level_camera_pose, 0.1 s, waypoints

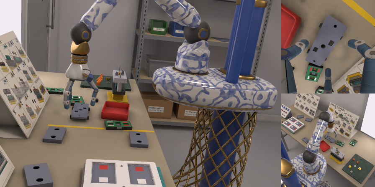R -195 387 1102, 0 100 0, -99 0 -12, 101, tips 0 -58 147, 51 30 146, -51 29 147. Base. Camera 426, 3 29 96, 99 -12 0
R451597526500600500401500488101t500500500i500500500m500500500 B500500500

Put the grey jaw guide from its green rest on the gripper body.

R451602526500600500401500488101
